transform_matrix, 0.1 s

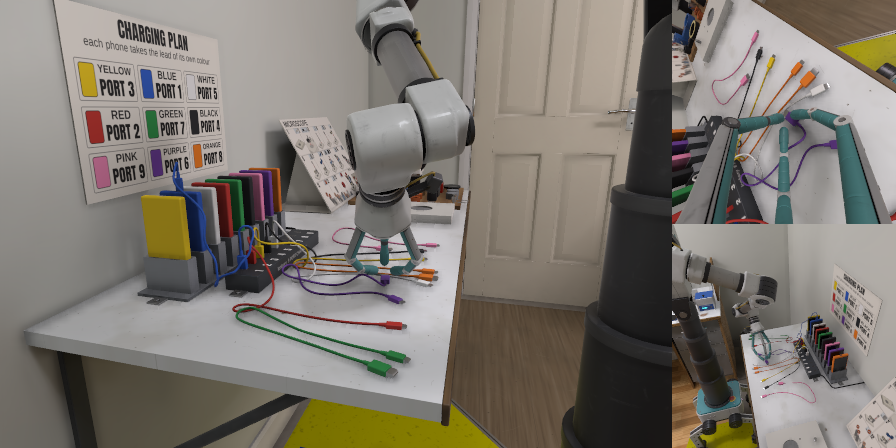R 353 -128 34, 12 -66 -74, -13 73 -67, 15, tips 0 -6 200, 16 9 200, -16 9 200. Base. Camera 214 562 286, 30 -92 -25, -95 -30 -2
matrix: -0.984 -0.135 0.115 0.353 -0.177 0.728 -0.662 -0.128 0.005 -0.672 -0.741 0.034; gripper: 0.015; thumb: 0.000 -0.006 0.200; index: 0.016 0.009 0.200; middle: -0.016 0.009 0.200
base: 0.000 0.000 0.000

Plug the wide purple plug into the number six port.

matrix: -0.985 -0.133 0.114 0.353 -0.175 0.728 -0.663 -0.128 0.005 -0.673 -0.740 0.031
